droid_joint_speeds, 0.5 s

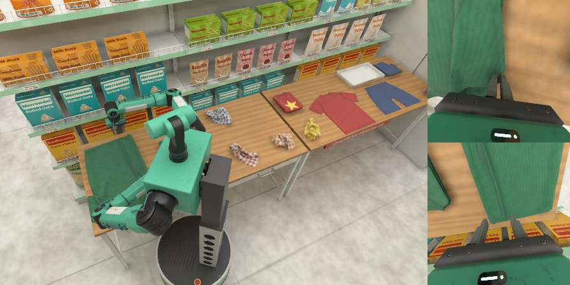R joints 60 53 -62 100 69 -96 91, 597 -345 1032, 4 -5 -100, 77 64 0, 50. L joints 51 -3 -110 103 -134 91 65, 257 -116 820, 9 9 -99, -76 -64 -13, 8. Torso joints 768. Base. Camera -222 634 2359, 13 -62 -77, -97 -25 4

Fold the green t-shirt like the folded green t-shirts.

[0.00, 0.00, 0.00, 0.00, 0.00, 0.00, 0.00, 0.54, 0.00, 0.03, 0.00, 0.01, -0.01, -0.03, -0.01, 0.97, 0.000, 0.000, 0.000, 0.000]
